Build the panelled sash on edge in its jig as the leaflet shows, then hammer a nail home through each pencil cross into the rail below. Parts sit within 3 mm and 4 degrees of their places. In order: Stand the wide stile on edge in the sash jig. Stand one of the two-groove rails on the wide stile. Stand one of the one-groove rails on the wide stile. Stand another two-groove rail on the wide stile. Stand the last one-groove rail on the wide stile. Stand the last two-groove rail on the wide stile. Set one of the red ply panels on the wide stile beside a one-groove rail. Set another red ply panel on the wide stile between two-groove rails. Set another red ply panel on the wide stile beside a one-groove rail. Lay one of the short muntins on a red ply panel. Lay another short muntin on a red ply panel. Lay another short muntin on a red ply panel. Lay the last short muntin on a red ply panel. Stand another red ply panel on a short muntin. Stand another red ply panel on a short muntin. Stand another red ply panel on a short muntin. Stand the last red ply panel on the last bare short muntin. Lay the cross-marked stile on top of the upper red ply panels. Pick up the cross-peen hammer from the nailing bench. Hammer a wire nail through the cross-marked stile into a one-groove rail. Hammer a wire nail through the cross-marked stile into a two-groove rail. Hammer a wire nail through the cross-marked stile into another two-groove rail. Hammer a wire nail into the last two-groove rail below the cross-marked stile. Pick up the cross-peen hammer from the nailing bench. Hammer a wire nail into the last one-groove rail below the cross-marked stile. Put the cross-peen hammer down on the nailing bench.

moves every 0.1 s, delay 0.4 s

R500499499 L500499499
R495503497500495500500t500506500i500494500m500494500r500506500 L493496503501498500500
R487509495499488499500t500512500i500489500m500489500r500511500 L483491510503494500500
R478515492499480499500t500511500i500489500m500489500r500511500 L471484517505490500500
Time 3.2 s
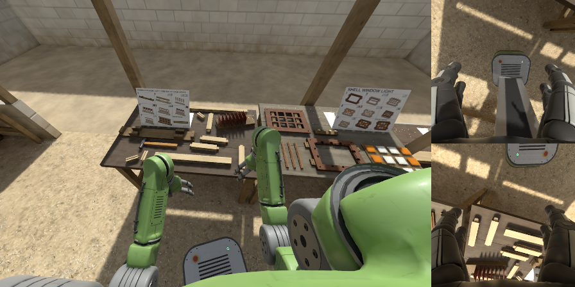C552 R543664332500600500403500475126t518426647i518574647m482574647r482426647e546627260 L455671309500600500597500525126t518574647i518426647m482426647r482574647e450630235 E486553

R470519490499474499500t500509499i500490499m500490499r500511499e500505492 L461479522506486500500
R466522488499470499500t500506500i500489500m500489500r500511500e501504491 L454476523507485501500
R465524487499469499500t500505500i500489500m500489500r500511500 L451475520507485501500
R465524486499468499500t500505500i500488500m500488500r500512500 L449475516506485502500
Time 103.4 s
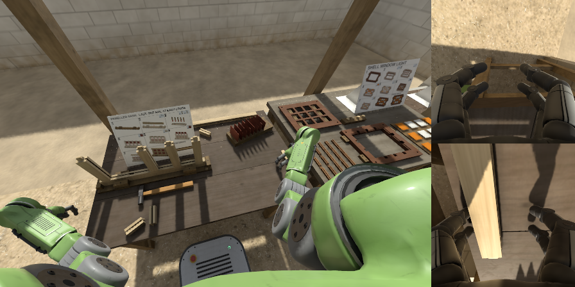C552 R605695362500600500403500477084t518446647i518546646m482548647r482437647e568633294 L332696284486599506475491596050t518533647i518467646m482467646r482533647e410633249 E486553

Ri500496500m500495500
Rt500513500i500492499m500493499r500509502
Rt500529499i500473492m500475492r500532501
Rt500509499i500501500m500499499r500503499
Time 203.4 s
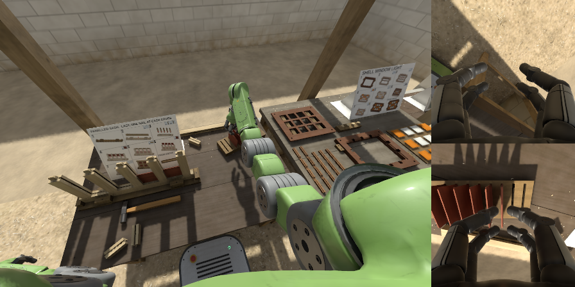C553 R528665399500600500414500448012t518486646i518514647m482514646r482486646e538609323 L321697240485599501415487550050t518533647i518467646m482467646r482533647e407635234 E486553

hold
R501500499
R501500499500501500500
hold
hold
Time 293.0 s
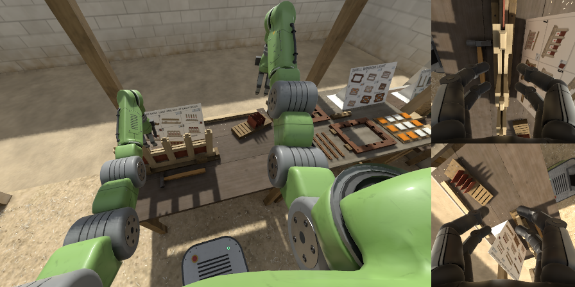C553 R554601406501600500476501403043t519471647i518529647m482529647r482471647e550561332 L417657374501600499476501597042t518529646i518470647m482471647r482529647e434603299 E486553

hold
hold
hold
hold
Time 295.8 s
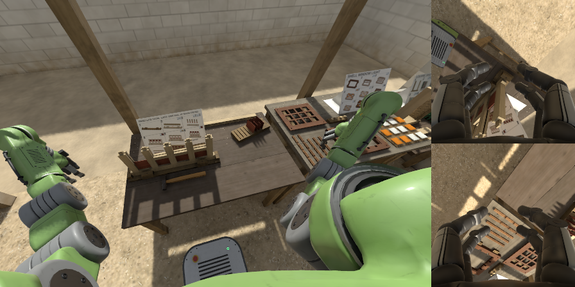C553 R637644347500600501425499566046t519469647i518531647m482531647r482469647e587611294 L340659328501600500424501564042t518529646i518470647m482471647r482529647e397604277 E486553

R510506453499520500500
R507505466499515500500
R504503482499508500500
R502501493
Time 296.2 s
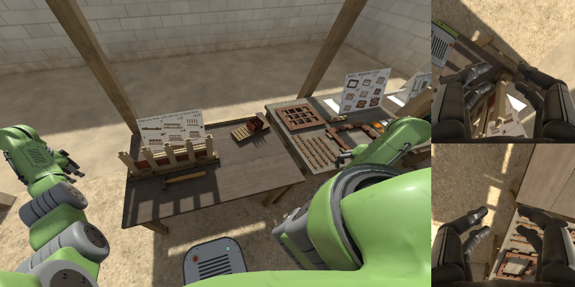C552 R644649322499600502455498589046t519469647i518531647m482531647r482469647e585615280 L341659328501600500424501564042t518529646i518470647m482471647r482529647e397605278 E486553

hold
hold
hold
hold
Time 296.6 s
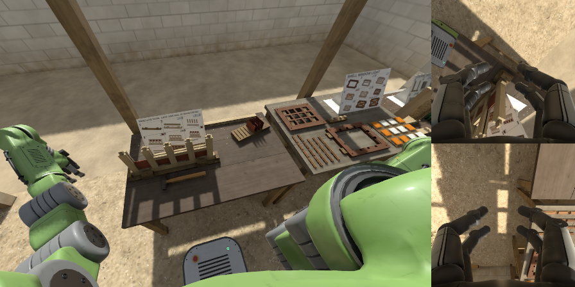C552 R647651311500600501472499596046t519469647i518531647m482531647r482469647e584616276 L341659328501600500424501564042t518529646i518470647m482471647r482529647e397604278 E486553

hold
R501500499
hold
hold
hold
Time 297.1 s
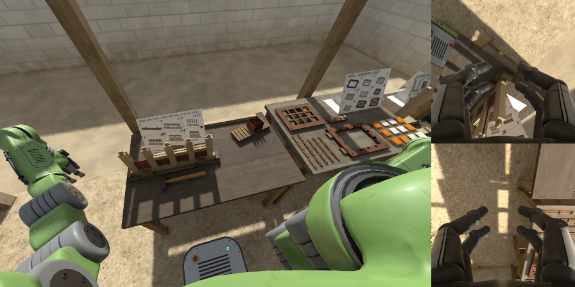C552 R647651311500600501472499596046t519469647i518531647m482531647r482469647e584616276 L341659328501600500424501564042t518529646i518470647m482471647r482529647e397604278 E486553

hold
B500503500
B501508500
R499499499 B503515500
L498501498500500500500 B504522500
B505528501
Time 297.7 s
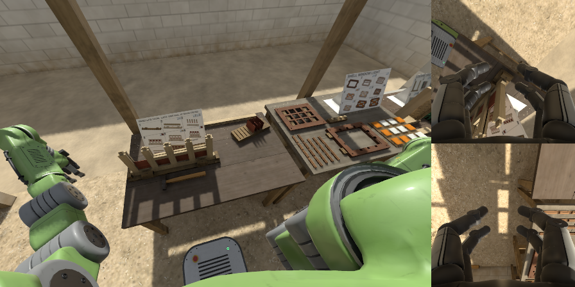C553 R647651311500600501472499596046t519469647i518531647m482531647r482469647e584616276 L341659328501600500424501564042t518529646i518470647m482471647r482529647e397604278 E486553

B505534501
B506539501
B507545500
B509549500
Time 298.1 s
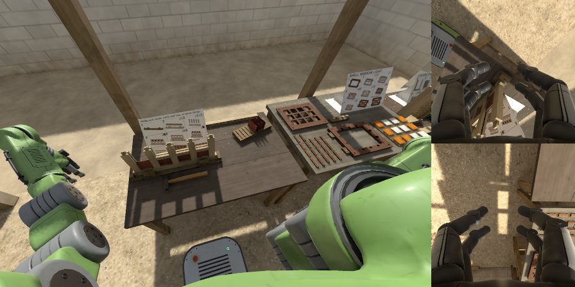C553 R646651311499600500472499596046t519469647i518531647m482531647r482469647e581616276 L340659328501600499424501564042t518529646i518470647m482471647r482529647e394605277 E486553

L499500499 B509554500
B510558501
B510561501
B511564501
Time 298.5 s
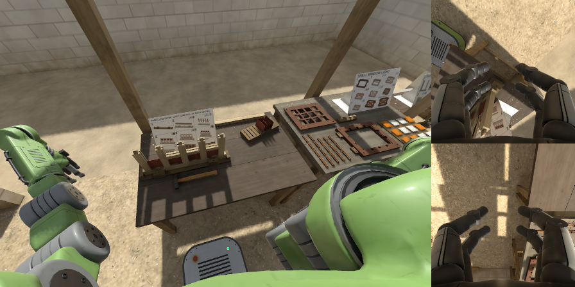C553 R647651311500600501472499596046t519469647i518531647m482531647r482469647e584616276 L340659328501600500424501564042t518529646i518470647m482471647r482529647e397605277 E486553

B511567500
B512569501
B511569501
B512571501
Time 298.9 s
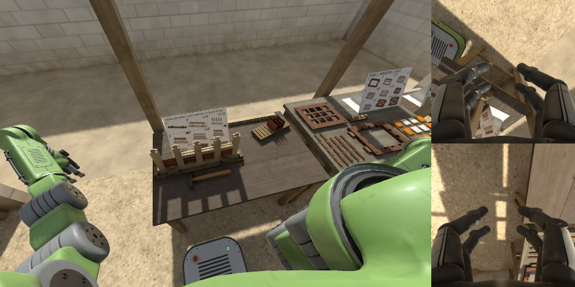C553 R647651311500600500472499596046t519469647i518531647m482531647r482469647e581616276 L340659328501600499424501564042t518529646i518470647m482471647r482529647e394605277 E486553

B512571500
B512570501
B511569501
B511568501
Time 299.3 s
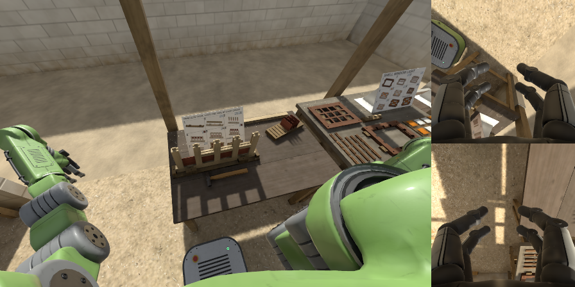C553 R647651311500600501472499596046t519469647i518531647m482531647r482469647e581616276 L341659328501600500424501564042t518529646i518470647m482471647r482529647e394605277 E486553

B511565500
B511562501
B510559501
B509556501
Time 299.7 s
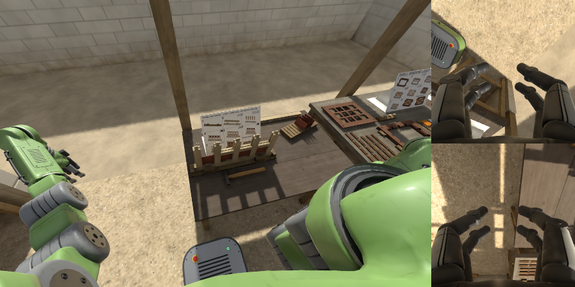C553 R647651311500600501472499596046t519469647i518531647m482531647r482469647e585616276 L341660328501600499424501564042t518529646i518470647m482471647r482529647e398605277 E486553

B508551500
B508546500
B507541500
B506535500
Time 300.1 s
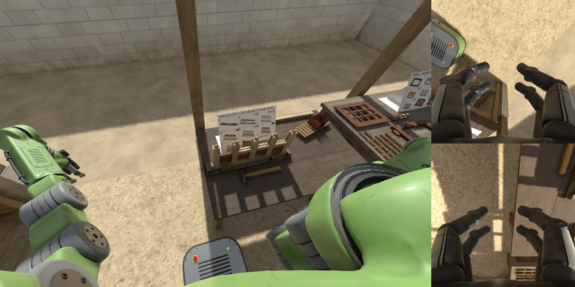C552 R647651311500600501472499596046t519469647i518531647m482531647r482469647e582616276 L341660328501600500424501564042t518529646i518470647m482471647r482529647e395605277 E486553

B505529501
B504523501
B503518500
B502511500
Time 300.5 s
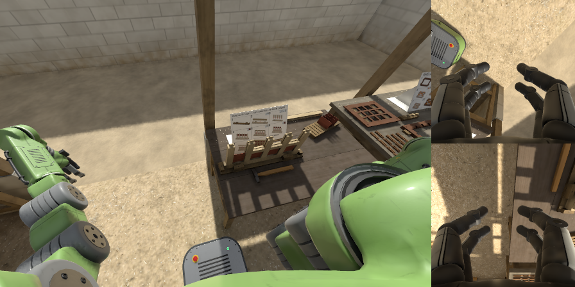C552 R648650311500600501472499596046t519469647i518531647m482531647r482469647e584616276 L341660328501600500424501564042t518529646i518470647m482471647r482529647e397605278 E486553

B501505500
B507505500
B518512500
B531521500
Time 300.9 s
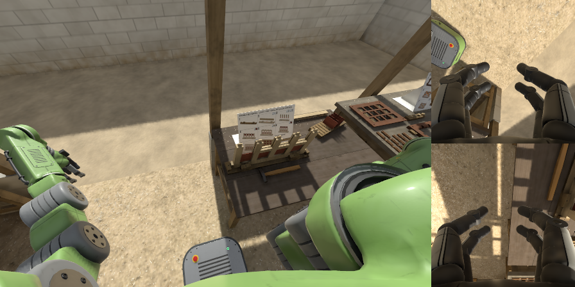C552 R648650311500600501472499596046t519469647i518531647m482531647r482469647e585616276 L341660328501600500424501564042t518529646i518470647m482471647r482529647e398605278 E486553

R495498504500500500500 B540528500
B546531499
B547531500
B541528500
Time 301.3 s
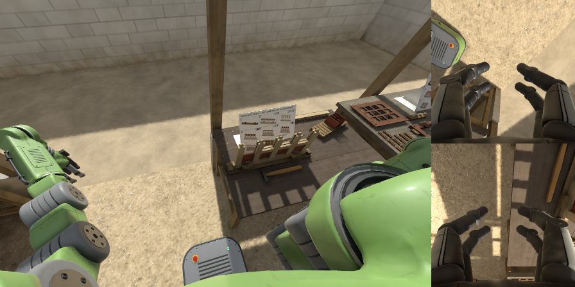C552 R646652312499600501472499596046t519469647i518531647m482531647r482469647e580616280 L339658329500600500424500564042t518529646i518470647m482471647r482529647e393605282 E486553

B532522500
B519513499
B508505500
B504500500
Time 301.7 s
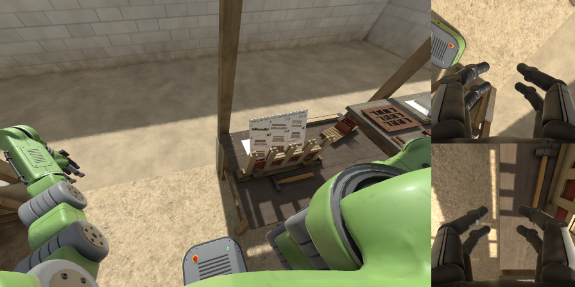C553 R648650310500600501472499596046t519469647i518531647m482531647r482469647e585616276 L341661328502600499424502564042t518529646i518470647m482471647r482529647e398604278 E486553

B507499500
B513499500
B519500500
B525500500
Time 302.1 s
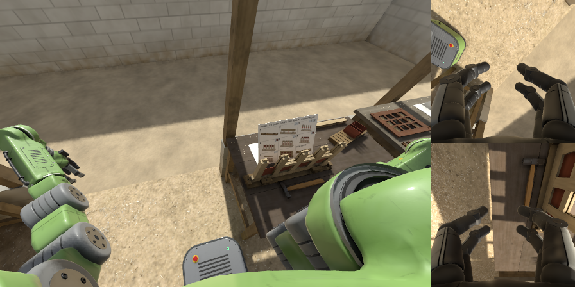C553 R648650309500600501472499596046t519469647i518531647m482531647r482469647e586616275 L342659327501600500424501565042t518529646i518470647m482471647r482529647e399605276 E486553

B529501500
B533500501
B537500500
B541499500
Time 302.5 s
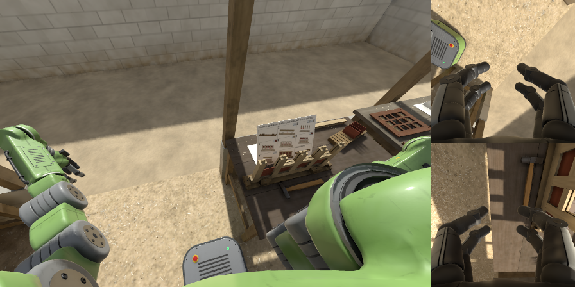C552 R647651312499600501472499596046t519469647i518531647m482531647r482469647e583616279 L340659329501600500424501564042t518529646i518470647m482471647r482529647e396605281 E486553

B545500500
B548500500
B552500500
B554499500
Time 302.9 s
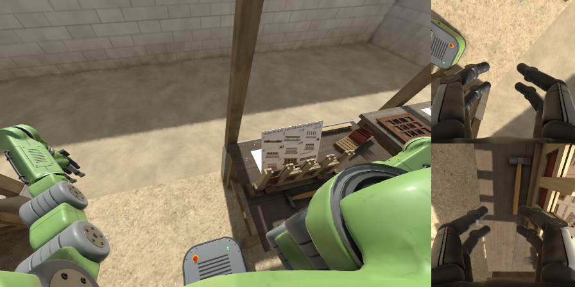C552 R647651311499600501472499596046t519469647i518531647m482531647r482469647e584616279 L341659328501600500424501564042t518529646i518470647m482471647r482529647e397605280 E486553

B557499501
B558500500
B559500500
B560500500
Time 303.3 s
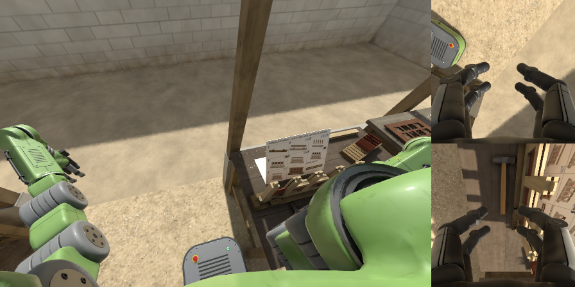C552 R647651311499600501472499596046t519469647i518531647m482531647r482469647e584616279 L341659329501600500424501564042t518529646i518470647m482471647r482529647e397605281 E486553

B560499501
B560499500
B560499500
B559500500
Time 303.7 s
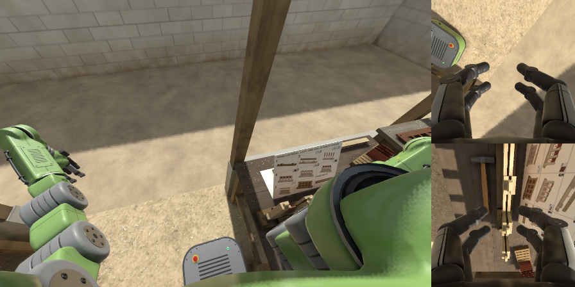C552 R647651311499600501472499596046t519469647i518531647m482531647r482469647e584616279 L341659328501600500424501564042t518529646i518470647m482471647r482529647e397605281 E486553

B557500500
B556500500
B554500500
B551500501
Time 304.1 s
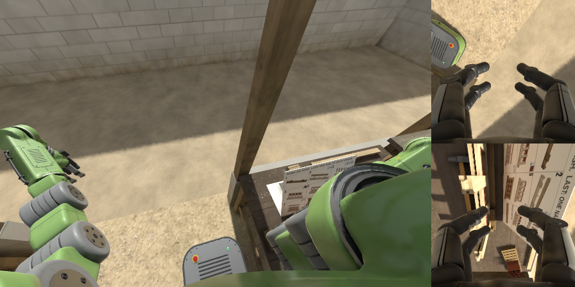C553 R647651311499600501472499596046t519469647i518531647m482531647r482469647e584616279 L341659328501600499424501564042t518529646i518470647m482471647r482529647e397605280 E486553

B547499500
B544499500
B541500500
B537500500
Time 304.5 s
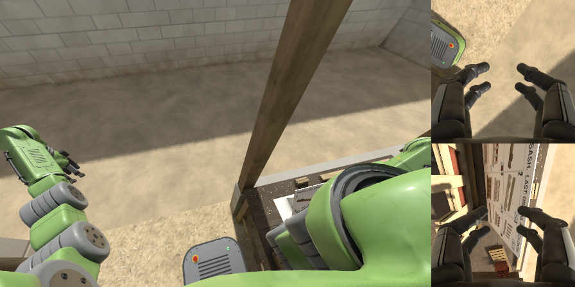C553 R647651310499600501472499596046t519469647i518531647m482531647r482469647e584616278 L341659328501600500424501564042t518529646i518470647m482471647r482529647e397605280 E486553

B532500500
B527500500
B522500500
B518500500
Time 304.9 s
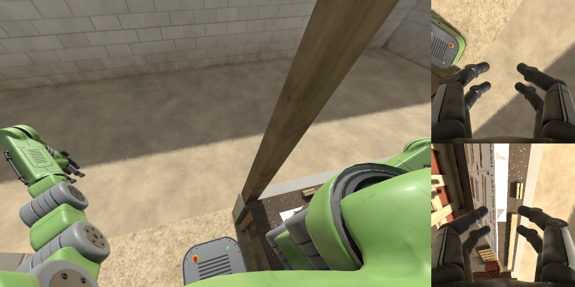C553 R647651310499600501472499596046t519469647i518531647m482531647r482469647e584616277 L341659328501600499424501564042t518529646i518470647m482471647r482529647e397605279 E486553

B513500500
B507500500
hold
hold
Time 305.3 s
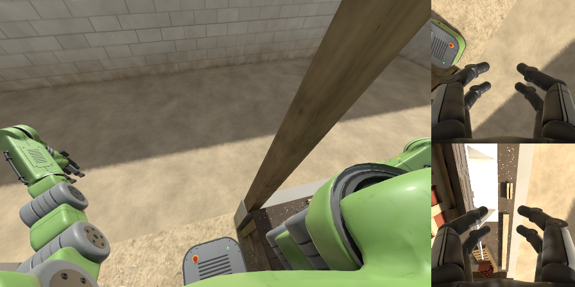C553 R648651310499600501472499596046t519469647i518531647m482531647r482469647e585616276 L341660328501600499424501564042t518529646i518470647m482471647r482529647e398605277 E486553

hold
hold
hold
hold
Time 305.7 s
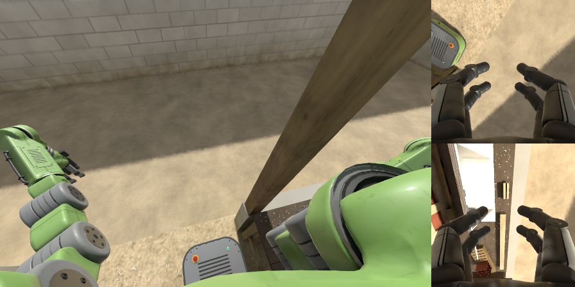C553 R647651310499600501472499596046t519469647i518531647m482531647r482469647e585616275 L341660328501600499424501564042t518529646i518470647m482471647r482529647e398605276 E486553

R498510511500501500500
R497523519499501500500e499511509
R498538519499501500500e496518508 Le500499500
R499547512500501499500
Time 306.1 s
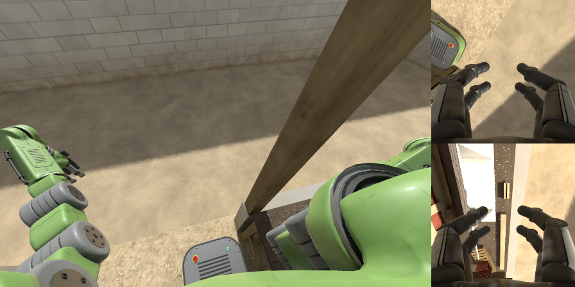C552 R647651311499600501472499596046t519469647i518531647m482531647r482469647e585616276 L341659328501600500424501564042t518529646i518470647m482471647r482529647e397605278 E486553

R499554505
R500554500
R500554498
R500553498
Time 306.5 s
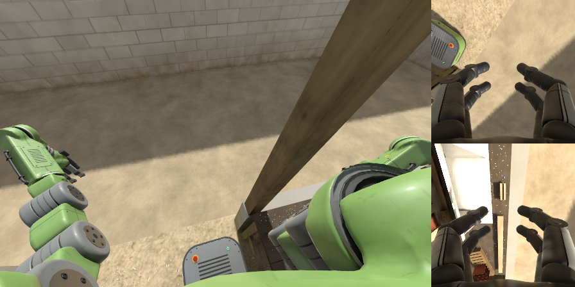C553 R647661317499600499473500596046t519469647i518531647m482531647r482469647e584622279 L341659328501600500424501565042t518529646i518470647m482471647r482529647e398604277 E486553

R500549497
R500546496
R501543495
R501542495
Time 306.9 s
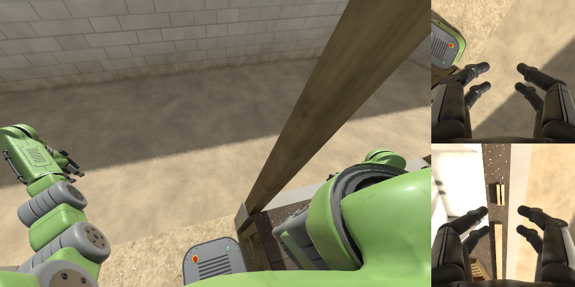C553 R646683318499600499474500596046t519469647i518531647m482531647r482469647e582631278 L341659328501600500424501564042t518529646i518470647m482471647r482529647e397604277 E486553

R500538495
R500530496
R500518497
hold
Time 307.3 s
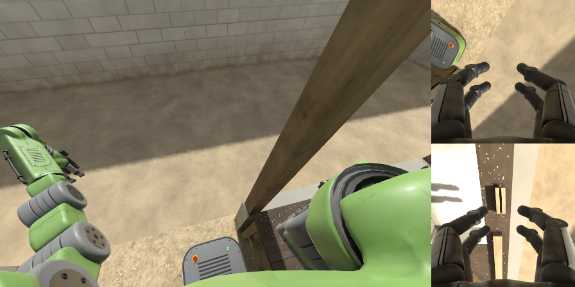C553 R647702317499600500474500596046t519469647i518531647m482531647r482469647e582634277 L341659328501600500424501564042t518529646i518470647m482471647r482529647e398604277 E486553

hold
hold
R500512498
R500523497
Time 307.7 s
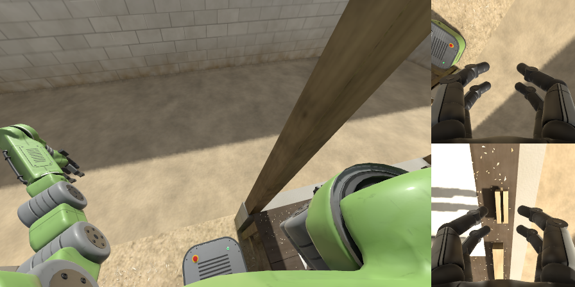C553 R647713316500600500474500596046t519469647i518531647m482531647r482469647e582635277 L341659328501600500424501564042t518529646i518470647m482471647r482529647e397604277 E486553

R499527497
R500524499
R500522499
R500519499
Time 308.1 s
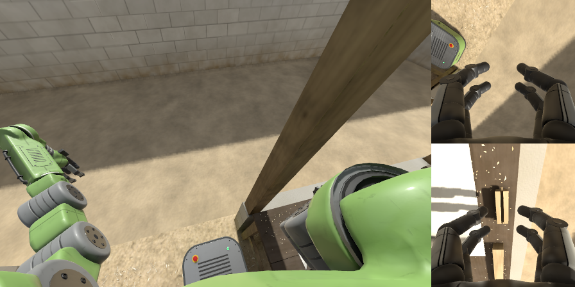C552 R647716316500600500474500596046t519469647i518531647m482531647r482469647e583635278 L341659328501600500424501564042t518529646i518470647m482471647r482529647e398604278 E486553

R500511499
hold
hold
hold
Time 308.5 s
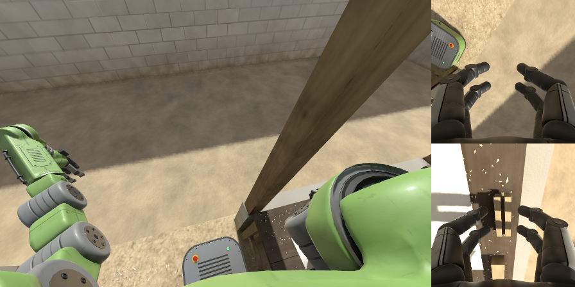C553 R646726316500600500474500596046t519469647i518531647m482531647r482469647e586634279 L341659328501600500424501564042t518529646i518470647m482471647r482529647e397604277 E486553

Rt500506500i500495500m500495500r500506500
hold
Rt500506500i500495500m500495500r500506500
Rt500506500i500495500m500495500r500506500
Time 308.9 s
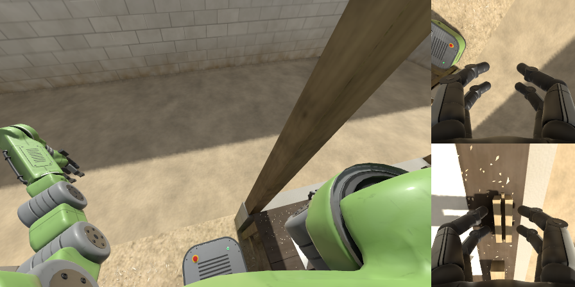C553 R647728316500600500474500596046t519469647i518531647m482531647r482469647e586634279 L341659328501600500424501564042t518529646i518470647m482471647r482529647e397604278 E486553

Rt500506500i500495500m500495500r500506500
Rt500506500i500495500m500495500r500506500
Rt500506500i500495500m500495500r500506500
Rt500501500i500499500m500498500r500506500
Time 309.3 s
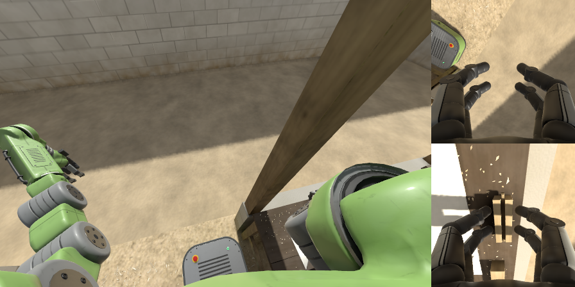C553 R647728316500600500474500596034t519476647i518526647m482526647r482475647e586634279 L341659328501600500424501564042t518529646i518470647m482471647r482529647e397604278 E486553

Rt500512495i500482494m500483494r500518493
Rt500524488i500465483m500466483r500534482
Rt500533481i500454471m500454471r500544470
Rr500543471
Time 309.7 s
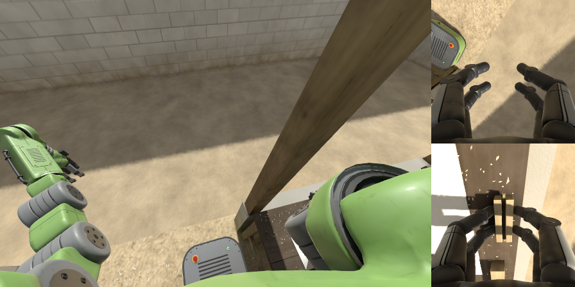C552 R647728316500600500474500596025t519481648i518522647m482522647r482481648e586634279 L341659328501600500424501564042t518529646i518470647m482471647r482529647e398604278 E486553

Rr500542472
R500493499t499530483
R500481499
R499468500
R499459501
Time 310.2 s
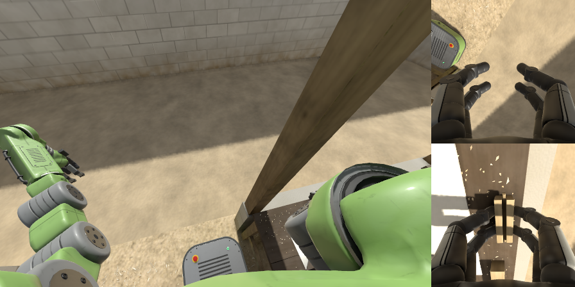C553 R647728316500600500474500596021t519484646i518521646m482520646r482483646e586634279 L341659328501600500424501564042t518529646i518470647m482471647r482529647e397604277 E486553

R499452502
R499445503
R499440503
R500439502
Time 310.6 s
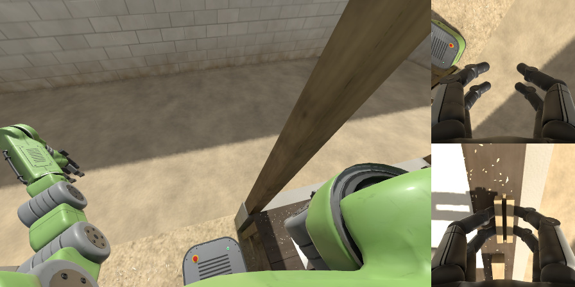C553 R646719316500600500474500596021t518484646i518521646m482521646r482483646e582636277 L341659328501600500424501564042t518529646i518470647m482471647r482529647e397604277 E486553

R500439501
R500439501
R500439500
R500438499
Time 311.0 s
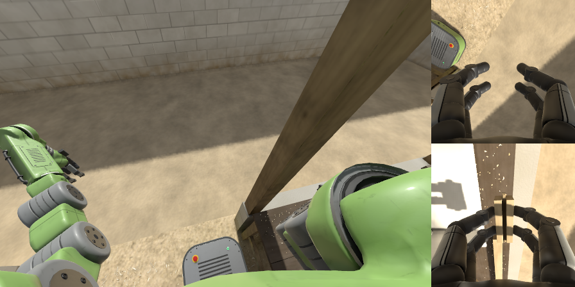C553 R646696317501600501474500596021t518484646i518521646m482520646r482484646e580634276 L341659328501600500424501564042t518529646i518470647m482471647r482529647e398604278 E486553

R501440496
R503444491
R503453487
R503465485
